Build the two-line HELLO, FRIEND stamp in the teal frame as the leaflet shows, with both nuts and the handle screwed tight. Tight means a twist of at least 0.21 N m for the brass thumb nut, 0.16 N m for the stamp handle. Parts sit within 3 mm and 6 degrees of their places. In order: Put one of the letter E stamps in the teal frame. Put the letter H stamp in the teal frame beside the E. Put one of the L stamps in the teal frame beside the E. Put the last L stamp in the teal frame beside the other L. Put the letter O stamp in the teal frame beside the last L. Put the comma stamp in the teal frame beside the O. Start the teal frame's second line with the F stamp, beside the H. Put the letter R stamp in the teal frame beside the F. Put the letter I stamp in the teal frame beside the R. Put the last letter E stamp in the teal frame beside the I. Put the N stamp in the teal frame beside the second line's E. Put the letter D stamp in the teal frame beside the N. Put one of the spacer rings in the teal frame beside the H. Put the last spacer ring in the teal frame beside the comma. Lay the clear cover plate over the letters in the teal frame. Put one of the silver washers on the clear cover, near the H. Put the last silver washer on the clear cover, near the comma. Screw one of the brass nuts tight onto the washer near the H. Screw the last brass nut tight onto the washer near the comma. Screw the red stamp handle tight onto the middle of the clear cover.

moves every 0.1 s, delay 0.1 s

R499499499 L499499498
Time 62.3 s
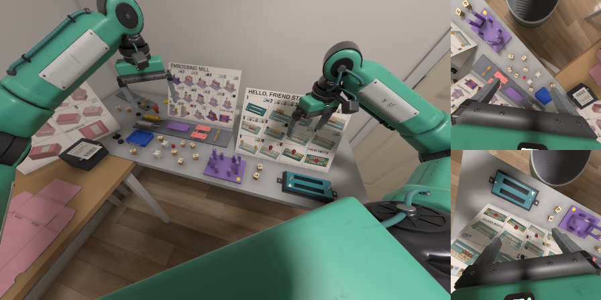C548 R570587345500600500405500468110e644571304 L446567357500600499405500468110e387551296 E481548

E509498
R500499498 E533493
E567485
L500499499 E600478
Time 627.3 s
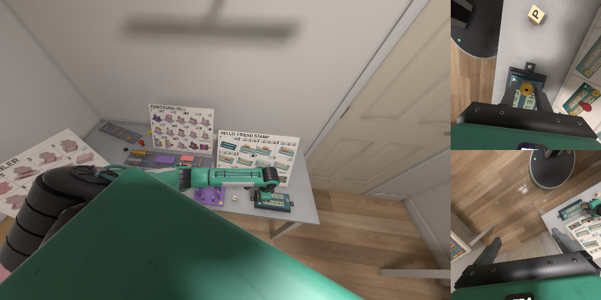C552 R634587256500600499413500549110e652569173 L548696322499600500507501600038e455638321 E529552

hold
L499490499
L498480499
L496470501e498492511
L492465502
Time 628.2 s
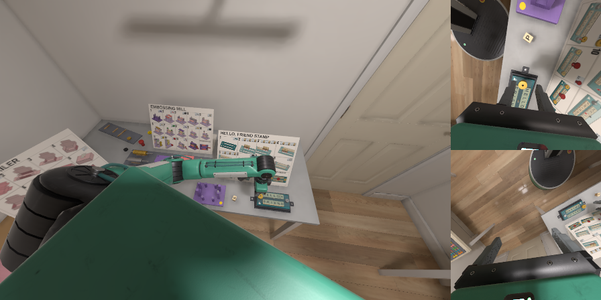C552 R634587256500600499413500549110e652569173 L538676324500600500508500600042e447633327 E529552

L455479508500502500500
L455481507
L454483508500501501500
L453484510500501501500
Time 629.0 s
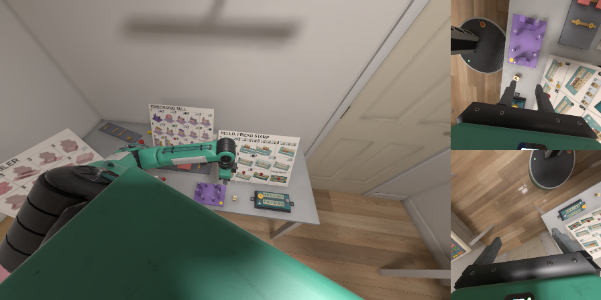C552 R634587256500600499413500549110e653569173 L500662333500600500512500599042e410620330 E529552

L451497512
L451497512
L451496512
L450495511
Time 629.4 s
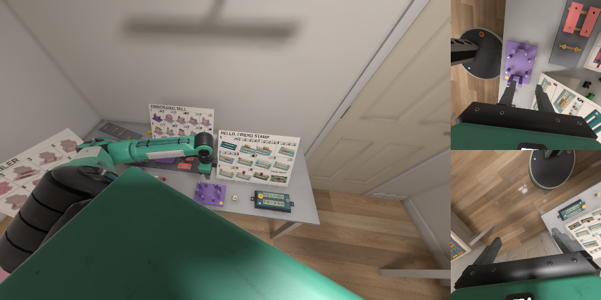C552 R634586256500600499413500549110e653569173 L480661339500600500513500599042e390606327 E529552

L451495510
L451495511500501500500
L451496512
L451498513
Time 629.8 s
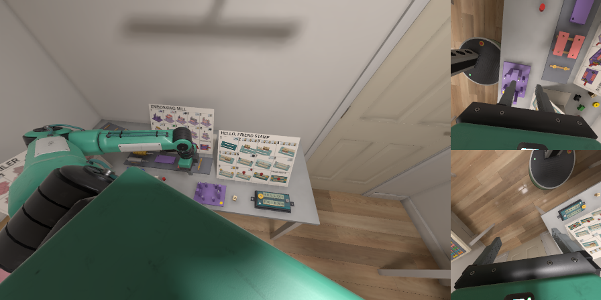C552 R634586256500600499413500549110e653569173 L460659344500600500514500599042e373586321 E529552

L450499512
L450499510
L451499509
L452499509
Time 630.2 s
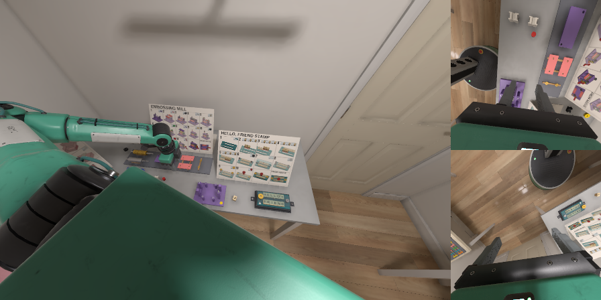C552 R634586256500600499413500549110e653569173 L439659349500600500514500599042e364563316 E529552

L452499510
L451499511
L451499511
L451499511
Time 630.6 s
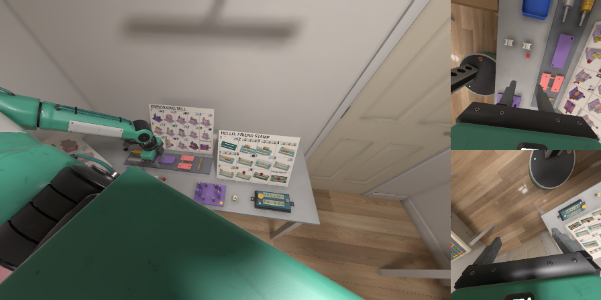C552 R634586256500600499413500549110e653569173 L418659354500600500514500599042e363543313 E529552

L451500510
L451501509
L452501508
L453500509
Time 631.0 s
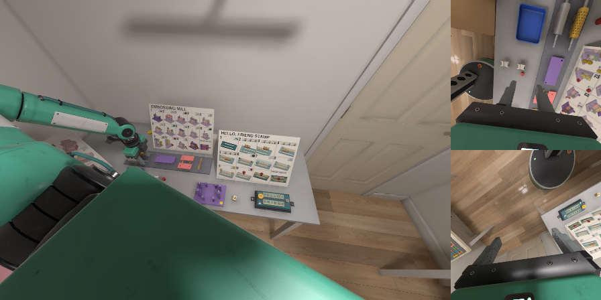C552 R634586256500600499413500549110e653569173 L398659359500600500514500599042e364533310 E529552

L453501510
L452502511
L451502510
L451501510
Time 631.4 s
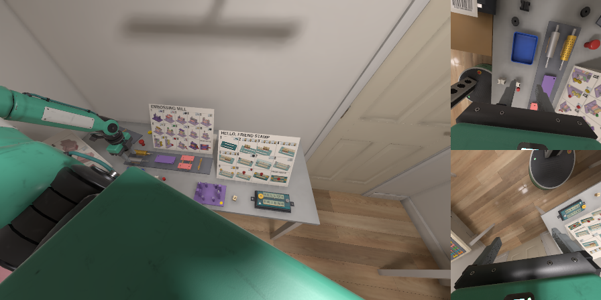C552 R634586256500600499413500549110e653569173 L378660364500600500514500599042e363532309 E529552

L451500510
L453500510
L459499508
L467499506
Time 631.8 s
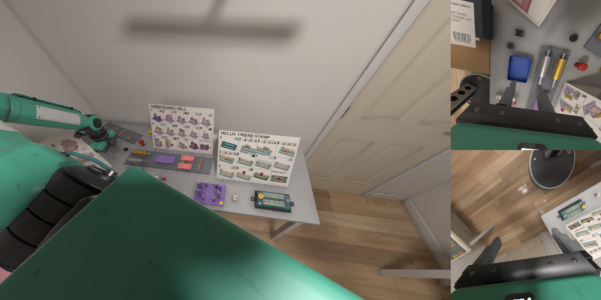C552 R634586256500600499413500549110e653569173 L357661369500600500514500599042e362535307 E529552

L476499504
L483499503
L491499501
hold
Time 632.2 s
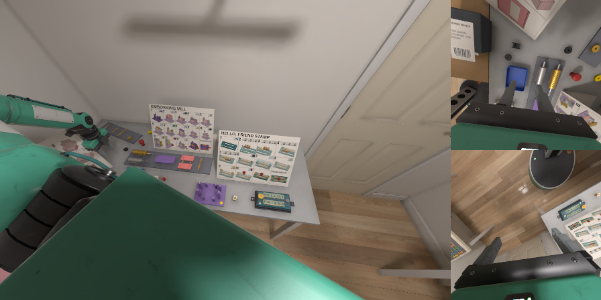C552 R634586256500600499413500549110e654569173 L348661371500600500514500599042e361539308 E529552

hold
hold
hold
L501498499
L502498499
